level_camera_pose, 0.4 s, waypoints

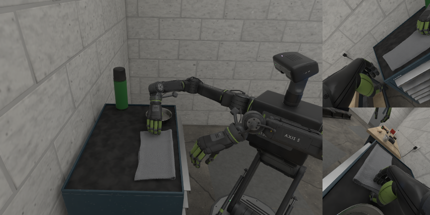R -3 653 910, 1 100 -10, -2 -10 -99, 32, tips 15 23 124, 21 70 125, 4 70 125, -13 71 122, -28 73 109. L 155 532 564, -17 99 0, 99 17 0, 26, tips 15 -26 124, 21 -67 125, 4 -68 125, -13 -68 122, -27 -69 110. Camera 673, 1 49 87, 100 -2 0
R499663478501600490498490401032t500500500i500500500m500500500r500500500l500500500 L539633391483599500599517500026t500500500i500500500m500500500r500500500l500500500

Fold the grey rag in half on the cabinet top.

R499665478501600490498490401033i500501501 Li500499500
